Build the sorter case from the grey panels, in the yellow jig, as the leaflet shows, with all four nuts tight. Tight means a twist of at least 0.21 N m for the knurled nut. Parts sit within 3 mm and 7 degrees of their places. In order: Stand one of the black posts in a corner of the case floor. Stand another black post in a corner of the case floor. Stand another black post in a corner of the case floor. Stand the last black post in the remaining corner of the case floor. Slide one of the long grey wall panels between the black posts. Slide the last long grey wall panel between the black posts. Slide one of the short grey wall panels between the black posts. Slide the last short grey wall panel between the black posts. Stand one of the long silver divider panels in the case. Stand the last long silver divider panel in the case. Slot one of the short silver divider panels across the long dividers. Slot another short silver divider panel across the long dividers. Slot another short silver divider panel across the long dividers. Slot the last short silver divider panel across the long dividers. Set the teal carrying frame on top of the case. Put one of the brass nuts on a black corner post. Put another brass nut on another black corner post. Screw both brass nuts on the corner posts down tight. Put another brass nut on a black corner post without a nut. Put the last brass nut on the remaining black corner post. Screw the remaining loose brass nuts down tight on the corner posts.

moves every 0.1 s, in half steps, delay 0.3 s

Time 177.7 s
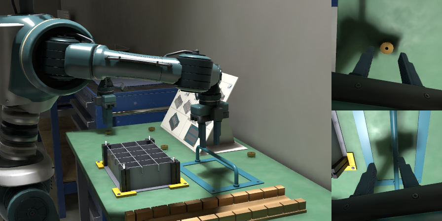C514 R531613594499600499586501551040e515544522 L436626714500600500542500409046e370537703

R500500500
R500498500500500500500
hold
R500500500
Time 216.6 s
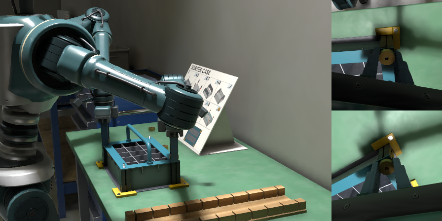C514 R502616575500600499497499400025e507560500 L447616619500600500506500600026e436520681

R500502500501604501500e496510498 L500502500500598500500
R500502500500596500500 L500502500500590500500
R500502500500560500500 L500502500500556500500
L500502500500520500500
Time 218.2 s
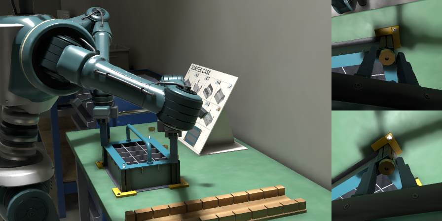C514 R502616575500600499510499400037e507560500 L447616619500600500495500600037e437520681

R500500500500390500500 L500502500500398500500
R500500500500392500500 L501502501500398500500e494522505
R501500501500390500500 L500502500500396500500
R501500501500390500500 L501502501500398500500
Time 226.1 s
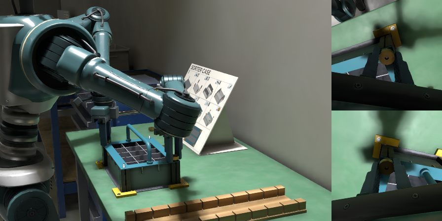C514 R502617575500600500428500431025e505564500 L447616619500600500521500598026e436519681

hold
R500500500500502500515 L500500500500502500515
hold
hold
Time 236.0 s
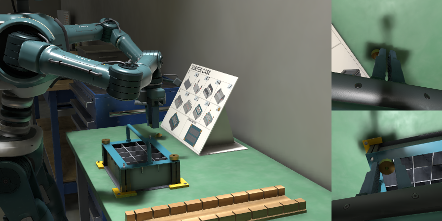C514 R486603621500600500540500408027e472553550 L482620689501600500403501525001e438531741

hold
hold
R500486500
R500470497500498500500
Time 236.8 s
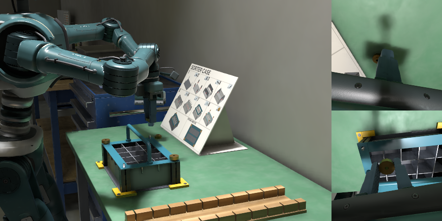C514 R484597616500600500546500411027e470549543 L482619685501600500402501521000e441531738

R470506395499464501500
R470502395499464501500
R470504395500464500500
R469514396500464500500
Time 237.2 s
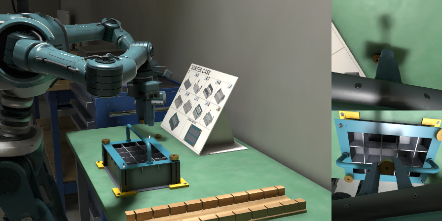C514 R479595598500600500564500423027e462547528 L482619685501600500402501521000e441531738

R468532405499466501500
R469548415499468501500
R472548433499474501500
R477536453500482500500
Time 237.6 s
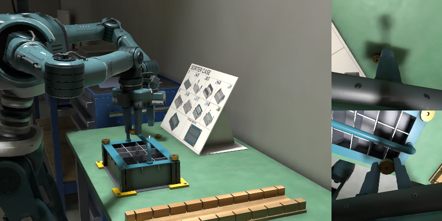C514 R473597576500600500582500443027e443543509 L482619685501600500402501521000e441531738

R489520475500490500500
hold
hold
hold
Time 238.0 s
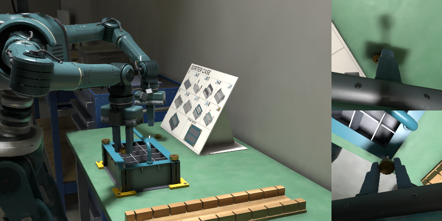C514 R467607563499600500591501458027e427540501 L482619685501600500402501521000e441531738

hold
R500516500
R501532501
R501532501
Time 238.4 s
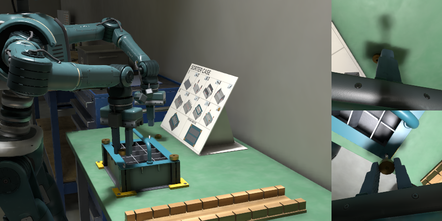C514 R467607562499600500591501458027e426539501 L482619685501600500402501521000e441531738

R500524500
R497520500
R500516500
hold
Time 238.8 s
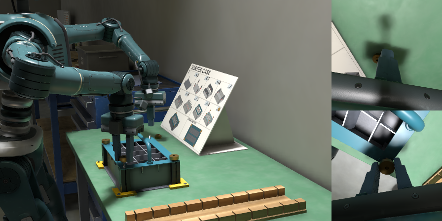C514 R467612563499600500591501458027e427541501 L482619685501600500402501521000e441531738

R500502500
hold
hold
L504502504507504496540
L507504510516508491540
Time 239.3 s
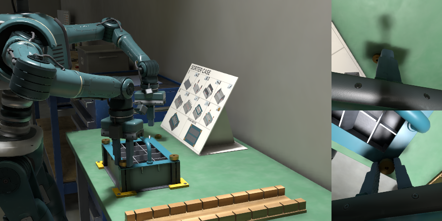C514 R467615563499600500591501458027e428542501 L482619685501600500402501521000e441531738

L508506515523512487540
L509508516528514486535
L510510518530514486500
L510508518530514486500
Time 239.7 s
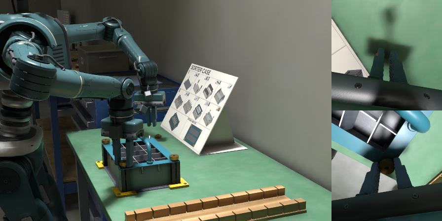C514 R467615563499600500591501458027e428542501 L483619686504600506403503524011e442530737

L510506518530514486500
L509506519530514486500e518508473
L509506519532512488500e515522478
L509508519533512489500e515534478
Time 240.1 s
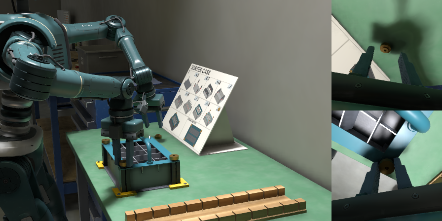C514 R467615563499600500591501458027e428542501 L485622691518594529407506536046e446529731

L510508518533512489500e513536478
L510506518532510490500
L506504513526508493500
L504500510519506494500
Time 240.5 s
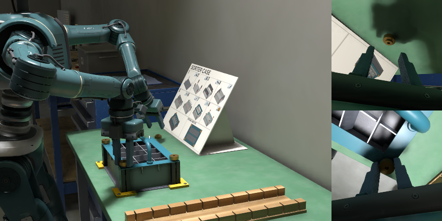C514 R467615563499600500591501458027e428542501 L487623695530582548412504547046e450533726

L503500506510504496500
L501502501504502499500
L500502500
hold
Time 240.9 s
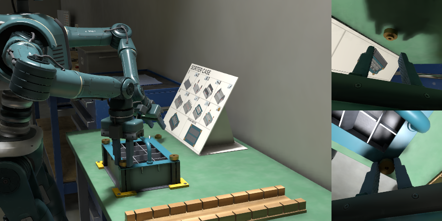C514 R467615563499600500591501458027e428542501 L489623697536572559414501552046e453537720

L500502500
L500514500
L499528501501500501500e499530499
L499530501e496540501
L500526500501500499495e494532505
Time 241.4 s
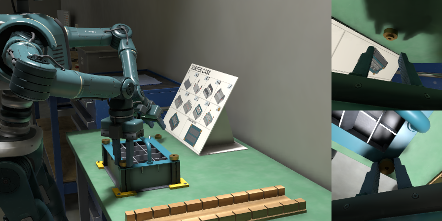C514 R467615563499600500591501458027e428542501 L489624698537571560415500552046e453537720

L500522500
L500520500
L500512500
hold
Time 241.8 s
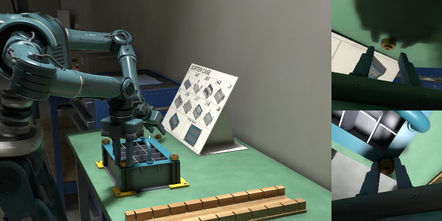C514 R467615563499600500591501458027e428542501 L489630698537570561415500552041e452544720

hold
L500500500500500500460
hold
hold
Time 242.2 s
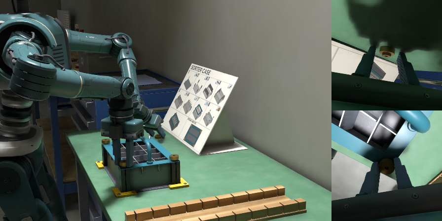C514 R467615563499600500591501458027e428542501 L489632698537570561415500552041e452546719

hold
hold
hold
hold
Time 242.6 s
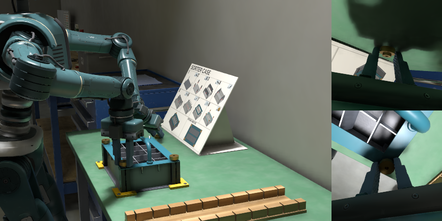C514 R467615563499600500591501458027e428542501 L489632698537570561415500552027e452546719

hold
L500486500
L500472500499500501500
L497468497488500508500
L493472495478500514500
L492486494472500517500
L492498491469500520500
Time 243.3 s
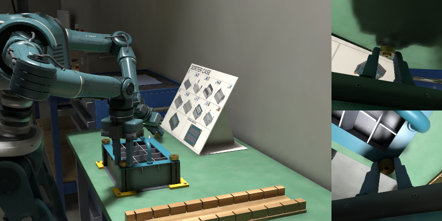C514 R467615563499600500591501458027e428542501 L489629698537570561415500553027e452544720

L491504490469500520500
L489504491469500520500
L490502492469500520500
L490500492468500518500
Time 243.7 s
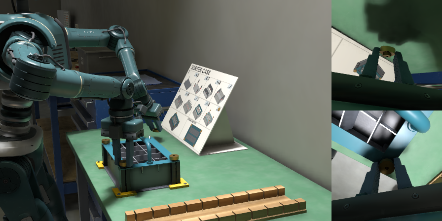C514 R467615563499600500591501458027e428542501 L487626697527585545415499553027e448538729

L490498492468500518500
L489498491469500520500
L489498491469500520500
L489500491469500520500
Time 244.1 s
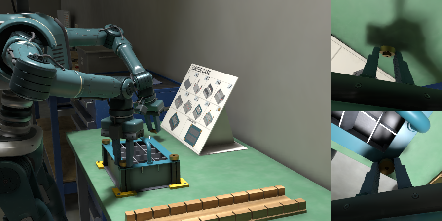C514 R467615563499600500591501458027e428542501 L485627695516595527415499553027e442538737

L490500492469500520500
L490500492469500520500
L489502491469500520500
L489502491468500518500
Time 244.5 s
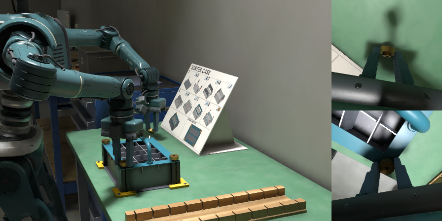C514 R467615563499600500591501458027e428542501 L482626693500600501415499553027e437539742

L490502492468500518500
L489502494469500520500
L489502491471500518500
L489504491469500520500
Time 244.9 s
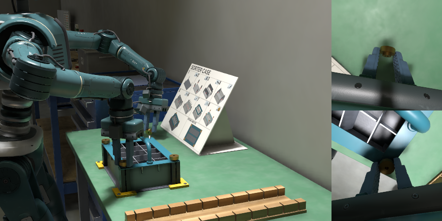C514 R467615563499600500591501458027e428542501 L480627691487597480415499553027e434544745

L490506492469500520500
L490508492471500518500
L492510494477498513500
L496512496484498509500
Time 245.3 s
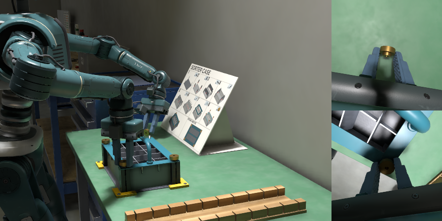C514 R467615563499600500591501458027e428542501 L478627689474587458415500553027e432550745

L499508499491500505500
hold
hold
hold
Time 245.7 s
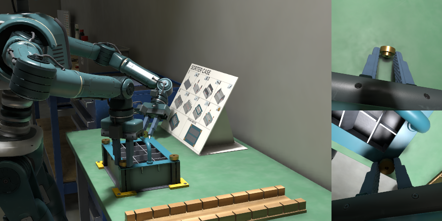C514 R467615563499600500591501458027e428542501 L476629688464572441415500552027e433557742

L500506500
L500510500
L499514499
L500514500500500500513
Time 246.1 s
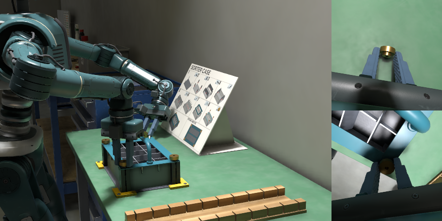C514 R467615563499600500591501458027e428542501 L476630688463571440415500553027e433557742

hold
hold
hold
L500500500
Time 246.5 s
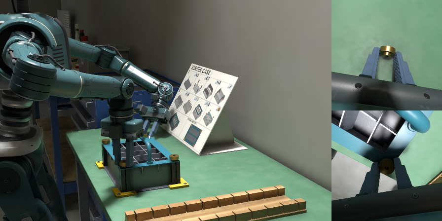C514 R467615563499600500591501458027e428542501 L476633688463571440415500553032e433559741

hold
hold
L500474500e504480507
L500450500503500500506
L499448501513500494500
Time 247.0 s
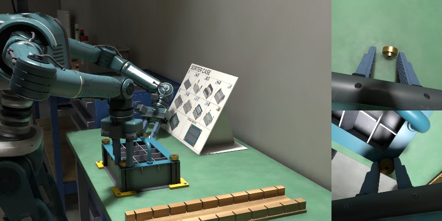C514 R467615563499600500591501458027e428542501 L476632688463571440415500553040e433559741

L497462503522500486500
L500480503528500483500
L500492503531500483500
L500498503531500483500
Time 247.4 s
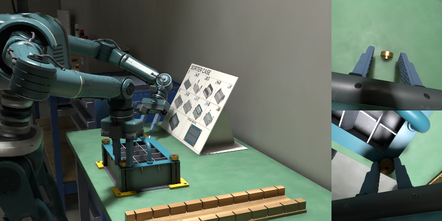C514 R467615563499600500591501458027e428542501 L476625688465575443415500553046e432552744

L501498501531502480500
L501498501531502480500
L500498500531500480500
L500498500531500480500
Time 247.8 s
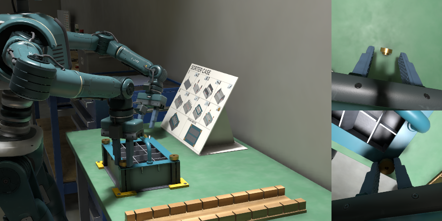C514 R467615563499600500591501458027e428542501 L476622689477591464415499553046e431545747

L501496499529500482500
L500496497531500483500
L500496497532500482500
L500498497531500480500
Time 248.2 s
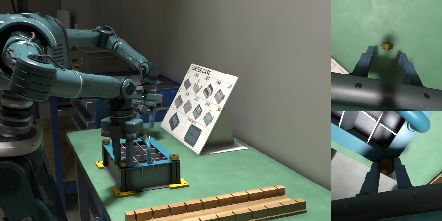C514 R467615563499600500591501458027e428542501 L476621689492599487415500553046e433539746

L499498496529500482500
L497498497531500480500
L499498496531500480500e535490461
L499502496532500482500
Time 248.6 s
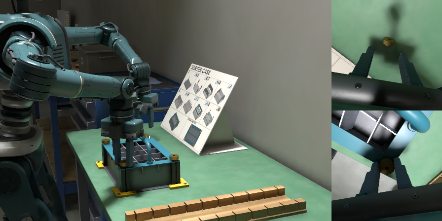C514 R467615563499600500591501458027e428542501 L476621688506599510415500553046e438535742

L497502497532500482500
L497502497529500482500
L497502497531500480500
L499504499531500480500
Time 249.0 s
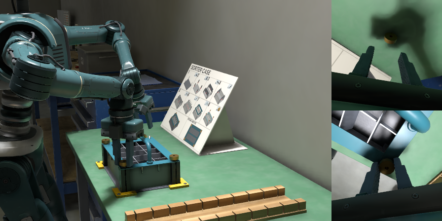C514 R467615563499600500591501458027e428542501 L476620687520592533415499553046e445534733

L501504499529500482500
L501504499523498487500
L499502499516500491500
L499500499509500495500
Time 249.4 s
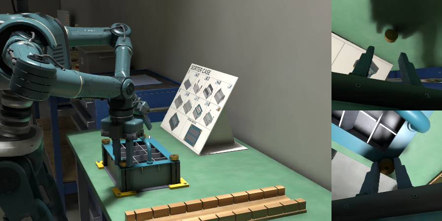C514 R467615563499600500591501458027e428542501 L476621687533579552415500553046e452536722

L500500500503500497500
hold
hold
L496500501
